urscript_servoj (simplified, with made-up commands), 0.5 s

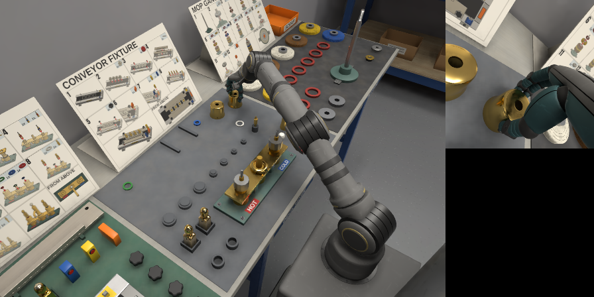R joints 11 51 -39 50 42 51 -22, 625 -276 38, 0 0 -100, 92 -39 0, 41, tips 12 12 104, 20 65 105, 5 65 105. Torso joints 353. Base. Camera 85 541 779, 41 -56 -72, -81 -59 -1
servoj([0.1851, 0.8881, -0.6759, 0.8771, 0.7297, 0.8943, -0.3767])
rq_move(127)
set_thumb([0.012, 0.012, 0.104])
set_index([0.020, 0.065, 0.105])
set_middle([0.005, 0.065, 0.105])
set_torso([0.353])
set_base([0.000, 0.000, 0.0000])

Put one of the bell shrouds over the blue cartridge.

servoj([0.1706, 0.8473, -0.6890, 0.8879, 0.7128, 0.9245, -0.3670])
rq_move(173)
set_thumb([0.014, 0.035, 0.100])
set_index([0.019, 0.053, 0.103])
set_middle([0.005, 0.054, 0.102])
set_base([0.000, 0.000, -0.0001])
